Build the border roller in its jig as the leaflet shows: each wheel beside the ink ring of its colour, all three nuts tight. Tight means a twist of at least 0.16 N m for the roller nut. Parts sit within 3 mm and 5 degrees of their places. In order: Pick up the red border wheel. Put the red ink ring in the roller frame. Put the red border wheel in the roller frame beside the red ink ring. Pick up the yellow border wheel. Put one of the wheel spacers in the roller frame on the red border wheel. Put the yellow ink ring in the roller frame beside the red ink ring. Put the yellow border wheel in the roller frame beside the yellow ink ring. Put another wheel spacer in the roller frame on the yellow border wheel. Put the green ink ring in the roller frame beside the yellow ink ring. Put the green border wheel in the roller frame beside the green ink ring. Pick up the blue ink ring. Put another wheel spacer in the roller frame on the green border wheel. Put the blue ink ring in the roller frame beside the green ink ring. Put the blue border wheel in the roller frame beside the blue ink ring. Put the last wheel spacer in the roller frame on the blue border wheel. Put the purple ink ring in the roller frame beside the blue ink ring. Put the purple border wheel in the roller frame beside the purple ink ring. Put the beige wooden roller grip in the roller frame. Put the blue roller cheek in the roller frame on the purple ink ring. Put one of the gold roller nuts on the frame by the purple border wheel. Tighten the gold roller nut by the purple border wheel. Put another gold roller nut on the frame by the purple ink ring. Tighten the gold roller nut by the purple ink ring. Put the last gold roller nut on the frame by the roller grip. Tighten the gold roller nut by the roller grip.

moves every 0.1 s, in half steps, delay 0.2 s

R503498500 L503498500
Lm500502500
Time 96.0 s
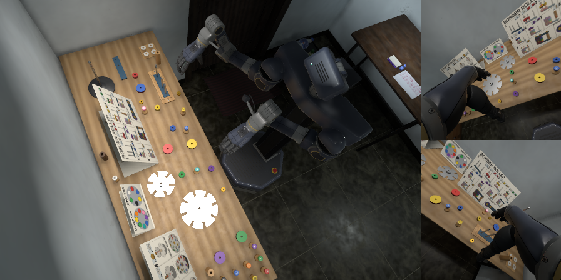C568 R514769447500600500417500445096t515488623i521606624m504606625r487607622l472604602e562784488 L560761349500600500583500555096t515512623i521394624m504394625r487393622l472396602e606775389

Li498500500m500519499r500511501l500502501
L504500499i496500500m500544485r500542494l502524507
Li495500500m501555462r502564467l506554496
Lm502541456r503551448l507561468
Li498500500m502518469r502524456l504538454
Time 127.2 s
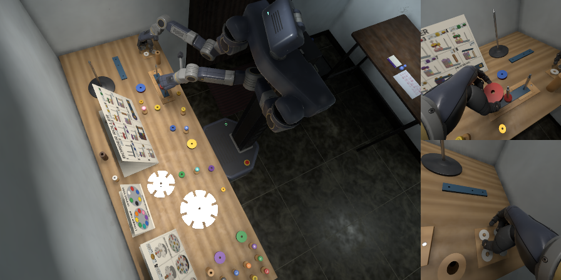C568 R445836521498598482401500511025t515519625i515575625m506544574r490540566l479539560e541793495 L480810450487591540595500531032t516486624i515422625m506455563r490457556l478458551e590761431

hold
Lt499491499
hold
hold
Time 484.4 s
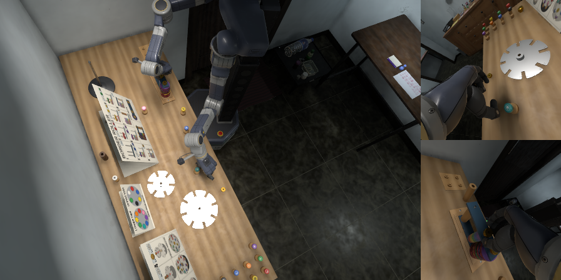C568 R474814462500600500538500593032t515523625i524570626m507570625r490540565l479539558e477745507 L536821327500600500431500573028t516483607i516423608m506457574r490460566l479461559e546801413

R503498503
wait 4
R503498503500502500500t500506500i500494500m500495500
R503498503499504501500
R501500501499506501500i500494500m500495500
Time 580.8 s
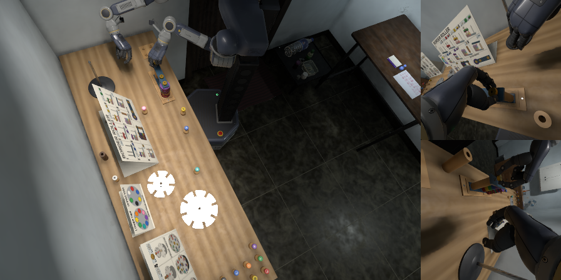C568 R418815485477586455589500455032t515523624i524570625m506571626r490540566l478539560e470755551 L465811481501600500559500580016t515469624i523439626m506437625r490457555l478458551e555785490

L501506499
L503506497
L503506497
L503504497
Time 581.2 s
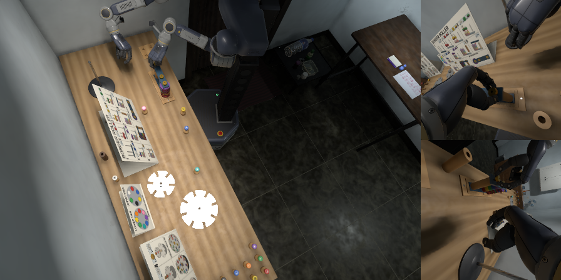C568 R418815485477586455589500455032t515523624i524570625m506571626r490540566l478539560e470755551 L465813481500600500559499581016t515469624i523439626m506437625r490457555l478458551e555785489

hold
hold
L501498499
hold
hold
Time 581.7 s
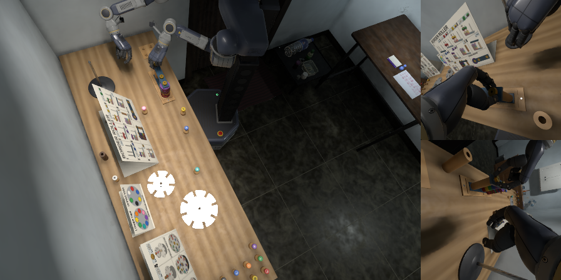C568 R418815485477586455589500455032t515523624i524570625m506571626r490540566l478539560e470755551 L465813480500600500559500580016t515469624i523439626m506437625r490457555l478458551e556786488

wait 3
L503500500500508500500
L503502500500522500500
L503502500500538500500
L504502499500554500500
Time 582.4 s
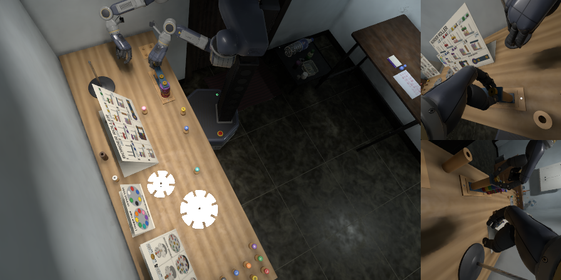C568 R418815485477586455589500455032t515523624i524570625m506571626r490540566l478539560e470755551 L465813480500600500563500578016t515469624i523439626m506437625r490457555l478458551e557787487

L504502499501564499500
L501500499501568499500
L501500499500568500500
L504502499501568501500
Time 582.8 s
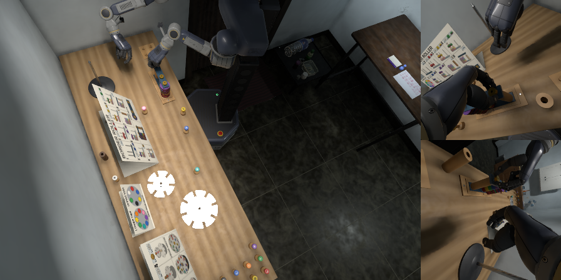C568 R418815485477586455589500455032t515523624i524570625m506571626r490540566l478539560e470755551 L465814481501600500586499550016t516469624i523438626m506437625r490457555l478458551e560791480

L504502499501566501500
L501500499500566500500
L501500499500568500500
L501502499500568500500
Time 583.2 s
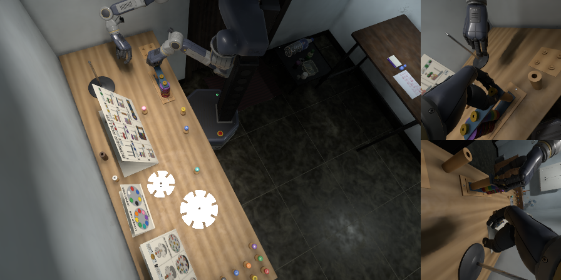C568 R418815485477586455589500455032t515523624i524570625m506571626r490540566l478539560e470755551 L465814480500600500600500494016t516469624i523439626m506437625r490457555l478458551e558799467

L503502497501566499500
L503502497501566499500
L501502499500566500500t499487497
L501502499500566500500
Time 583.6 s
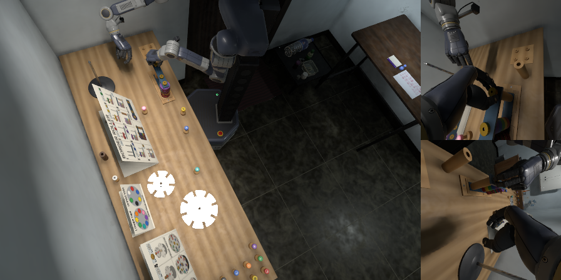C568 R418815485477586455589500455032t515523624i524570625m506571626r490540566l478539560e470755551 L465814480501600500584499445016t516469624i523439626m506437625r490457555l478458551e550801464

L503500497501560499500
L500500497501550499500
L501502499500534500500
L504502502500516500500
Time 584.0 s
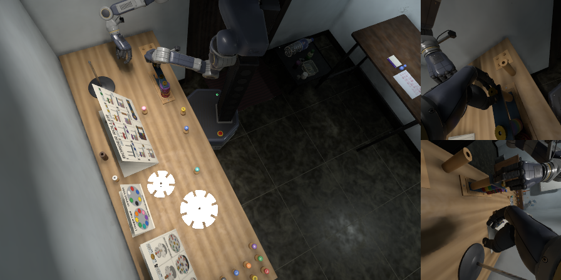C568 R418815485477586455589500455032t515523624i524570625m506571626r490540566l478539560e470755551 L465813480500600500549500413016t516469625i523438626m506437625r490457555l478458551e539796474

hold
hold
L501502499500496500500t499490497i500505498m500504498e498480527
L501502499500492500500t500497499i500502499m500502499
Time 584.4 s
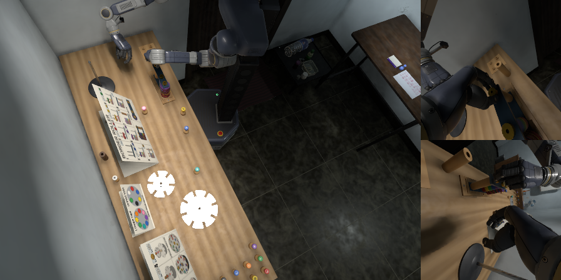C568 R418815485477586455589500455032t515523624i524570625m506571626r490540566l478539560e470755551 L465814480500600500539500408016t516469625i523439626m506437625r490457555l478458551e537792480

L503498500500476500500t500501500i500499500m500499500
L503494500499454499500t500502500i499498500m500498500
L503488500499428499500t500503500i499496500m500497500
L501484499500410500500t500504500i500496500m500496500
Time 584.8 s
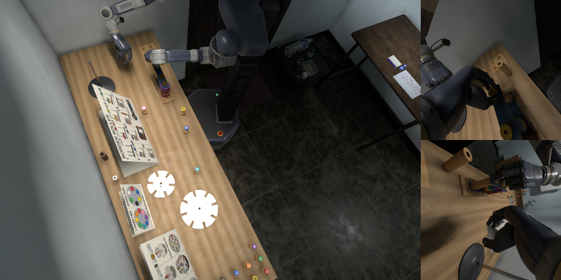C568 R418815485477586455589500455032t515523624i524570625m506571626r490540566l478539560e470755551 L465813480500600500552500414019t515471625i524438625m506436625r490457555l478458551e542789485

L503488500499402501500t500506500i500492500m500494500r500502504l501502502e589454540
L503494500499400501500t500504500i501494500m500497500l500501503e584438547
L503498500499404501500i500497500r500502507l501502506
L501498501497408500500r500500504l500501504
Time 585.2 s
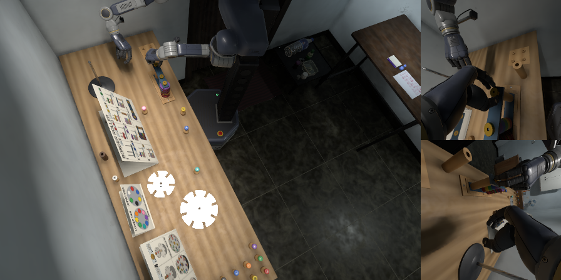C568 R418815485477586455589500455032t515523624i524570625m506571626r490540566l478539560e470755551 L465811480501600500591499458027t515475625i523433625m506431625r490457556l478459551e556784490

L501498501499412499500i500501500r500500503
L500498503499416501500r500500502l500500502e502462523
L499496501499414501500t500499500r500500502e480516496
L499496499499410501500r500500502e451548482
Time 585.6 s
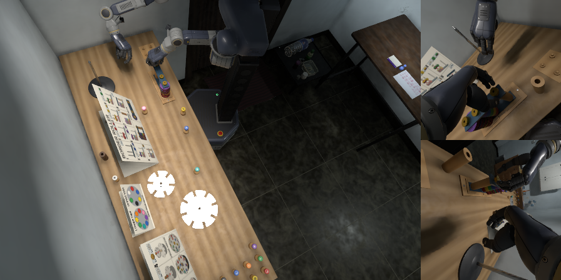C568 R418815485477586455589500455032t515523624i524570625m506571626r490540566l478539560e470755551 L466811481501600501593498535032t515477625i523430625m506430625r490459563l478461557e567766501

L500498497499404499500r500500502l500500501e427550483
L500500497499402499500e415516502
L500504497499400499500r500501501l501500501
L500506500501400499500
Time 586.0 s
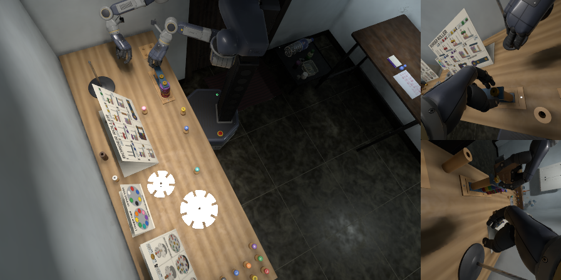C568 R418815485477586455589500455032t515523624i524570625m506571626r490540566l478539560e470755551 L465811481500600501556499583031t515476625i524430625m506430625r490459565l478460558e559774498

L500508500501406499500
L501510499500422500500
L502508496500446500500
L503504497500474500500
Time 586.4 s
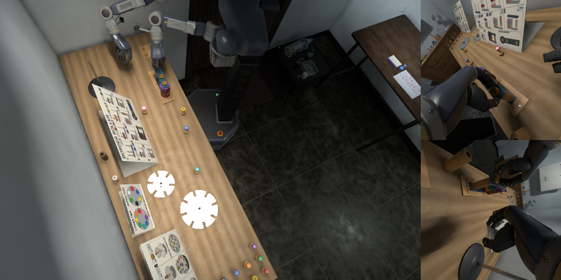C568 R418815485477586455589500455032t515523624i524570625m506571626r490540566l478539560e470755551 L465813481501600500477500597031t515476625i524430625m506430625r490460566l479461559e536764504

hold
hold
hold
hold
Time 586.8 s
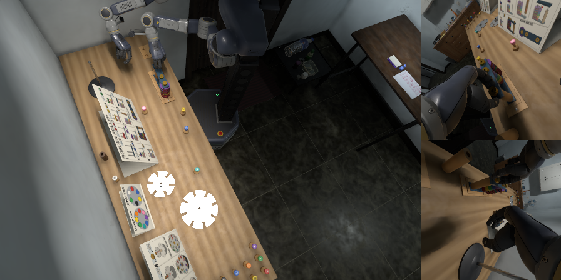C568 R418815485477586455589500455032t515523624i524570625m506571626r490540566l478539560e470755551 L465814481500600500460500592031t515476625i524430625m506430625r490460566l479461559e533763504

hold
L502500496t500494500i500505500m500504500
L502500496501504501500
L502498496501506501500t500494500i500505500m500505500
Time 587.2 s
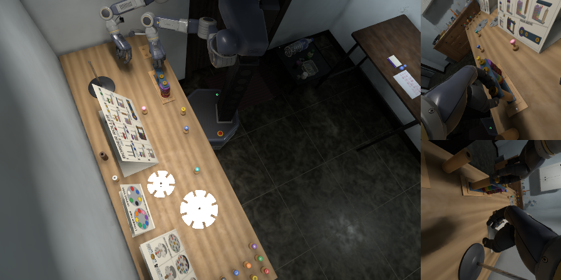C568 R418815485477586455589500455032t515523624i524570625m506571626r490540566l478539560e470755551 L465814481500600500460500592030t515476625i524430625m506430625r490460566l479461559e533763504

L503498497500506500500t500495500i500505500m500505500
L503498497500506500500t500494500i500506500
L500500497500508500500t500498499i500501500m501500500
L501500499500526500500t500493498i499503499m500502499
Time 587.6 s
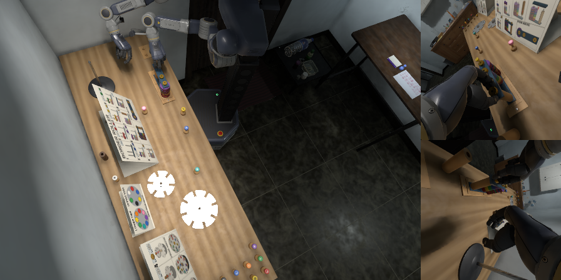C568 R418815485477586455589500455032t515523624i524570625m506571626r490540566l478539560e470755551 L465814480500600500464500593019t515470625i524436626m506436625r490460566l479461559e534764504

L504500499500548500500t501487496i499505498m500505498r500500497l500500498
L504500499500574500500t501484495i499507497m499507497e564544481
L504500496500594500500r500500497l500500497
L504500496501604501500t500485495i499508497m500507497r500500497
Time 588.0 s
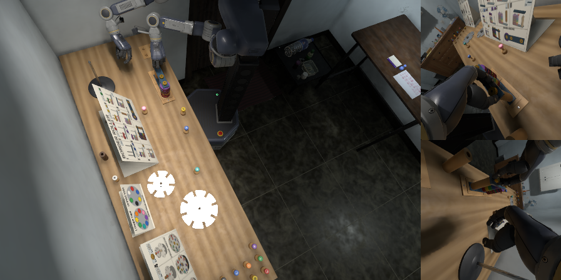C568 R418815485477586455589500455032t515523624i524570625m506571626r490540566l478539560e470755551 L465814481501600501491499600017t516469625i524437626m506436625r490460564l479460558e540767504

L504500496501606501500i499508498r500500497l501499498
L503498497500606500500r500500497l501499498e560554442
L503500497500606500500
L502500496501606501500r500499497l500500498e524554434
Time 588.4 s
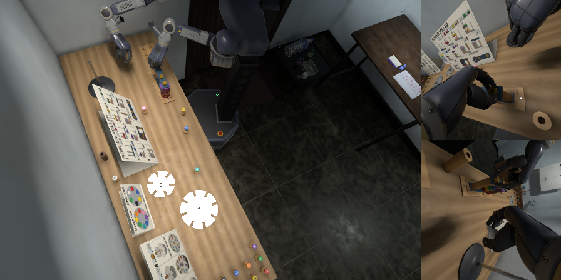C568 R418815485477586455589500455032t515523624i524570625m506571626r490540566l478539560e470755551 L465814481501600501573499569016t516468624i524437625m506436625r490460561l479460555e561781492

L502498496501606501500
L502498496501606501500l500500498e473556430
L502498496501606501500r499499498l500499498
L500500497501606501500
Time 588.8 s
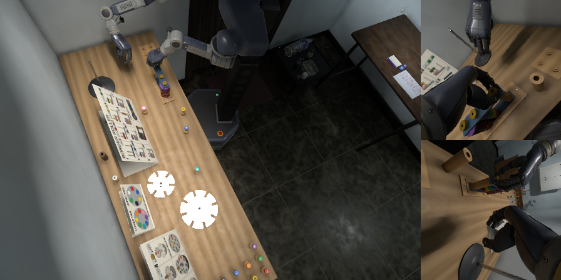C568 R418815485477586455589500455032t515523624i524570625m506571626r490540566l478539560e470755551 L465814480501600500600499504016t516468624i524437625m506437625r490459558l479460553e564790481

L500500497503602500500
L503500497501588499500t499485496r500498499l500499499
L503500497503568500500e435486527
L503498497503538500500
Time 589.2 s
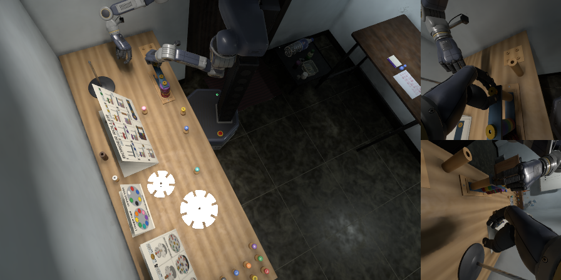C568 R418815485477586455589500455032t515523624i524570625m506571626r490540566l478539560e470755551 L465814480500600499574499432016t516468624i524437625m506437625r490459556l478459551e550799469

hold
hold
L501500499501498499500t499489497i499505499m500505499
L501498499500492500500t500496499i500502499m500502499
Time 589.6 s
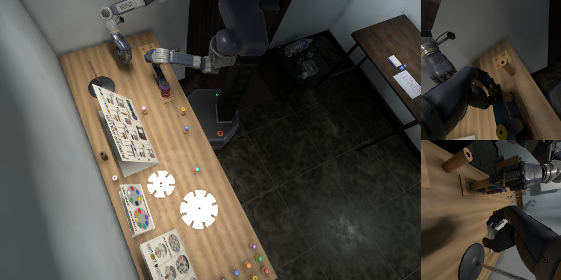C568 R418815485477586455589500455032t515523624i524570625m506571626r490540566l478539560e470755551 L465814480500600500555500417016t516468625i524437625m506436625r490457556l478458551e542797473

L503494500500474500500t500501500i500499500m500499500
L503490500500452500500t500502500i500498500m500498500
L503486500500424500500t501503500i500497500m500497500e560488518
L503486500500402500500t500504500i500496500m500496500
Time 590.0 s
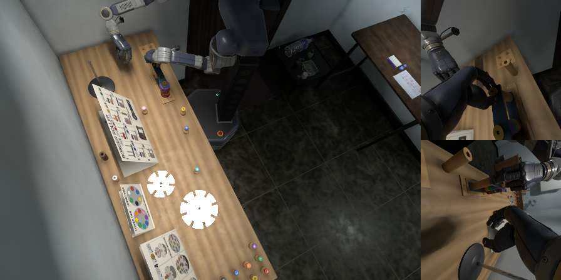C568 R418815485477586455589500455032t515523624i524570625m506571626r490540566l478539560e470755551 L465813480500600500567500426019t516470625i524436625m506435625r490457556l478458551e545797473

L504490502500394500500t500506500i500494500m500496500r500502504l500502503
L503496500499392499500i499496500m500498500r500501503l501503505
L501500501499392499500r500502507l500501503e537440564
L501500501497394500500r500500504l501501505
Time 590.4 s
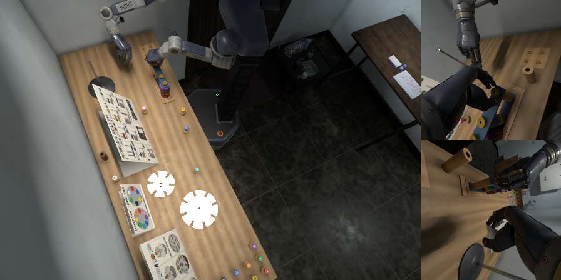C568 R419815485477586455589500455032t515523624i524570625m506571626r490540566l478539560e470755551 L465811480501600501600499501030t516475625i524430625m506430625r490458559l478460553e562788483

L501498501497394500500r500500504e485446560
L500498503497392500500r500500502l501501504e455456552
L499498501497392500500r500500502l500500502e430470540
L499498499500392500500
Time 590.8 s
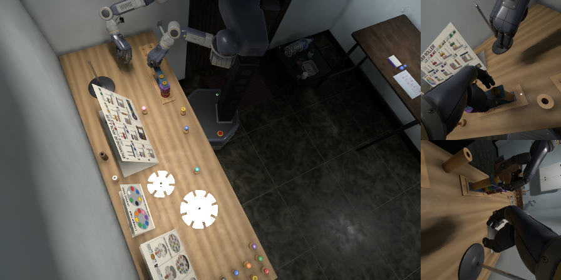C568 R418815485477586455589500455032t515523624i524570625m506571626r490540566l478539560e470755551 L465811480501600501567499574031t516476625i523430625m506430625r490459564l479461558e561777496

L500504497500392500500t499500500r500501501
L501510499499394499500r500501501
L500512497499410499500
L500508497500432500500r500500501
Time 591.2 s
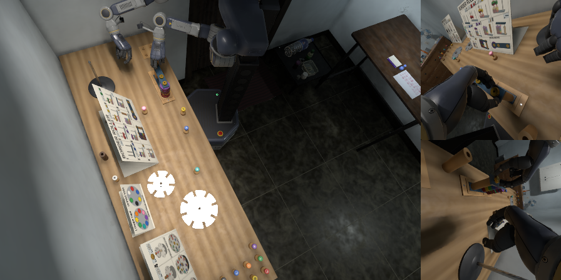C568 R418815485477586455589500455032t515523624i524570625m506571626r490540566l478539560e470755551 L465812480500600501501499600031t515476625i523430625m506430625r490459565l479461559e547770502

L503504497501462501500
hold
hold
hold
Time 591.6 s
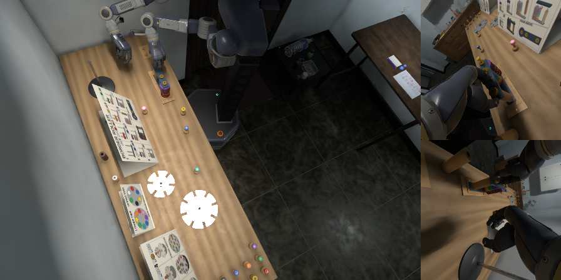C568 R418815485477586455589500455032t515523624i524570625m506571626r490540566l478539560e470755551 L465814480500600500460500592031t515476625i523430625m506430625r490460566l479461559e533763505

hold
hold
L501500499500502500500t500494500i500504500m500504500
L501500499500504500500i500505500m500505500
L501500499500506500500t500494500i500505500m500505500
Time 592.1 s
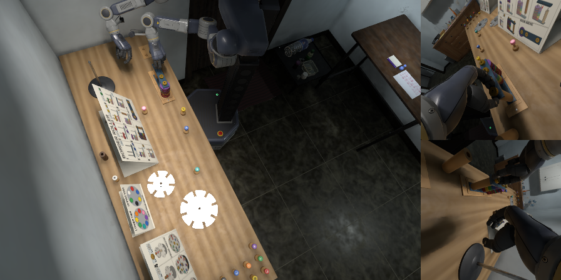C568 R418815485477586455589500455032t515523624i524570625m506571626r490540566l478539560e470755551 L465814480500600500460500592031t515476625i523430625m506430625r490460566l479461559e533763505

L501498499500506500500t500494500i500505500m500505500
L501498499500506500500t500494500i500505500m500505500
L501500499500508500500t500499500i500501500m500505500
L501500499500526500500t501495498i500503499m500502499
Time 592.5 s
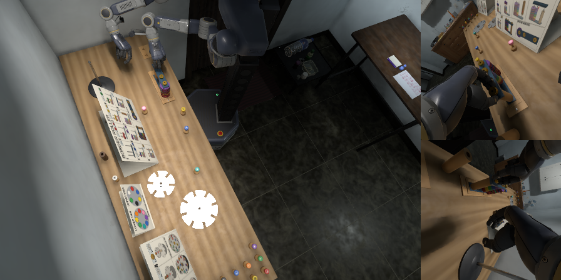C568 R418815485477586455589500455032t515523624i524570625m506571626r490540566l478539560e470755551 L465814480500600500464500593020t515470625i523435626m506436626r490460566l479461559e534763504

L501500499501548501500t501489496i499505498m500504497r500500498l500500498e540530490
L501500499501574501500t501484495i499508498m500506497r500500497l501500497
L503498497500596500500i499509497
L504498499500604500500r500500497l501499497
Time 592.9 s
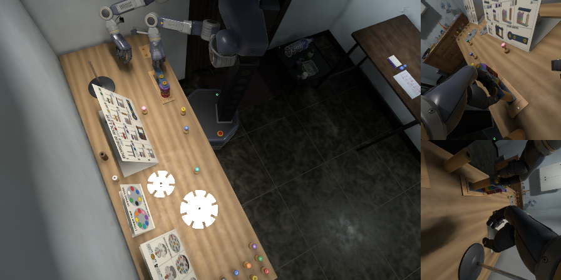C568 R418815485477586455589500455032t515523624i524570625m506571626r490540566l478539560e470755551 L465814480500600501491499600017t515468624i524435626m506437625r490460565l478461558e544770502

L503498497500606500500r500500497
L501500499501606501500l500500498e560554442
L501500499501604501500r500500497l500500498
L503498500500606500500e522552436
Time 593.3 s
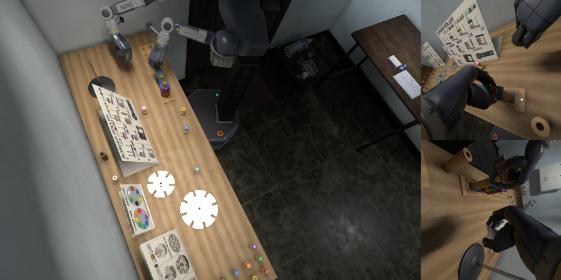C568 R418815485477586455589500455032t515523624i524570625m506571626r490540566l478539560e470755551 L465814480501600501565499576016t515468624i524436625m507438625r490460561l479460555e561781492

L501498501500606500500r500499497l500499498
L501500501501606501500e474556431
L501500501501606501500
L503498500501606501500t502485495r499499498l500499499
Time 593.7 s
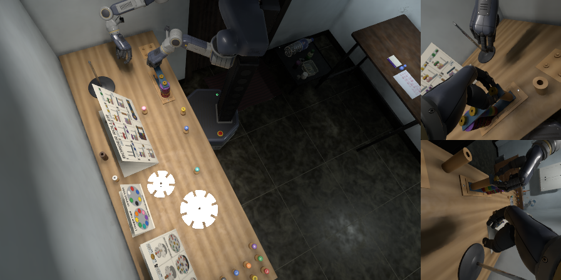C568 R418815485477586455589500455032t515523624i524570625m506571626r490540566l478539560e470755551 L465814480501600500600499505016t514468624i524436625m507438625r490459558l479459553e562793477

L503498500503604500500
L503500500501590499500
L503498500501568499500r500498499l500500499e435484530
L504498502501538501500
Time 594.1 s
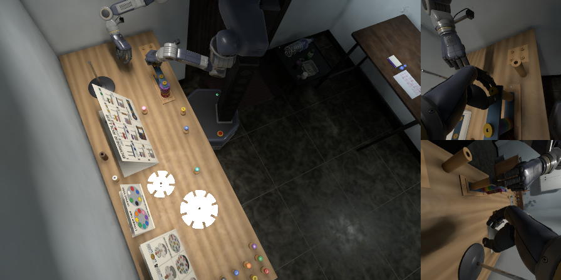C568 R418815485477586455589500455032t515523624i524570625m506571626r490540566l478539560e470755551 L465814480500600500579500439016t515468624i524436625m507438625r490458557l478458552e550799470

L504498502
L503498500501502499500
hold
hold
